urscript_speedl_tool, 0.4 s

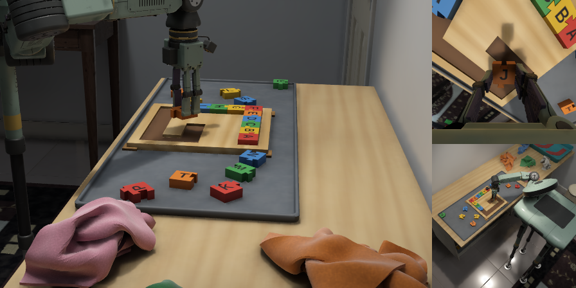R -67 431 1458, 0 100 -1, 60 -1 -80, 42. Base. Camera 517, 0 34 94, 100 -1 0

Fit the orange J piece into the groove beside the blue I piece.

speedl(in_tool([0.136, -0.234, 0.014, 0.01, -0.01, 1.17]), a=5)
rq_move(186)
set_base([0.000, 0.000, 0.000])
